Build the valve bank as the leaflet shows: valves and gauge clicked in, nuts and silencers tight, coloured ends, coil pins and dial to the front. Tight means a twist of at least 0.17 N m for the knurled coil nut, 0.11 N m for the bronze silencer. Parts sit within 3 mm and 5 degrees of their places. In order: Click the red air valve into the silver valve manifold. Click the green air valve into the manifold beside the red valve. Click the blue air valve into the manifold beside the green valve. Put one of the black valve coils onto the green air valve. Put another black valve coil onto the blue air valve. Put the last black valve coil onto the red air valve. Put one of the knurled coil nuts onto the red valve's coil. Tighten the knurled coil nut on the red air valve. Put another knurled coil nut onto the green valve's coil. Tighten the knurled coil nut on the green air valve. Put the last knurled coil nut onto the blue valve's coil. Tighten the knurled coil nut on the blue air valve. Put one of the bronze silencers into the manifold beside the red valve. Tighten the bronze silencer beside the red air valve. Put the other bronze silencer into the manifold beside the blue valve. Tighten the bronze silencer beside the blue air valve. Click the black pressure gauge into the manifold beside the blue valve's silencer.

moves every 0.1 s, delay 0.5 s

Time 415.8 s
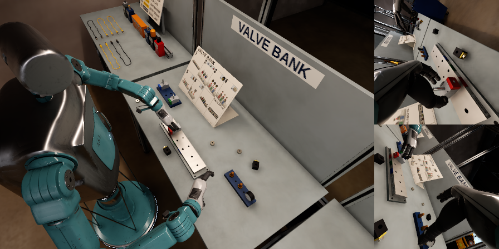C552 R521702328543584531522456587096t515488623i521606624m504606625e436688260 L481720422533589531440495580045t515483624i523423625m506423625e395685468

hold
hold
L501503501
L503507502
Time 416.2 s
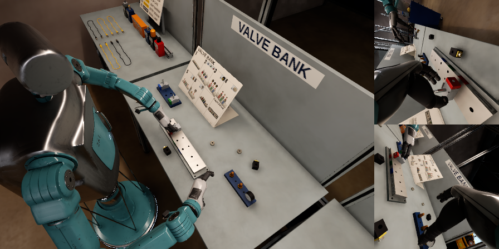C552 R521702328544584531522456587096t515488623i521606624m504606625e436688260 L481720421545583531450495586045t515483624i523423625m506423625e392684471

L504512502500500499500
L505515503500501499500
L505515503
L504512503t500498500i500503500m500502500
L502508501t500495500i500505500m500504500
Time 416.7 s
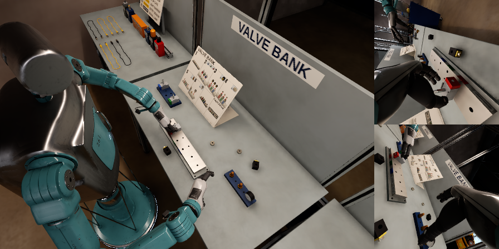C552 R521702328544584531522456587096t515488623i521606624m504606625e436688260 L481721421545584531450495586045t515483624i523423625m506423625e392684471

L501505501m500504500
Lt500496500i500505500m500504500
L500501500t500497500i500505500m500504500
Lt500497500i501500500m500504500
